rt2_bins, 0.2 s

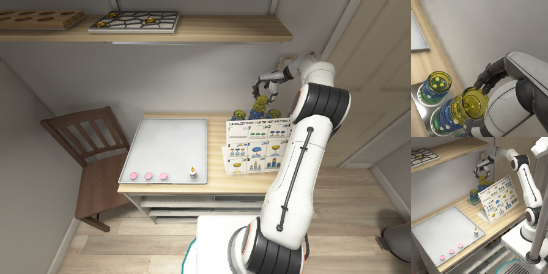R 793 -172 238, 0 1 -100, 82 57 1, 68, tips 21 22 176, 34 111 178, 9 111 178, -14 60 80, -31 59 72. Base. Head 0 50. Camera 19 155 828, 64 0 -77, 0 -100 0

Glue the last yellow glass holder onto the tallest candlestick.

0 127 128 127 128 128 128 155 128 128 128 128 128 128 128 128 128 128 128 128 128 128 128 128 128 128 128 128
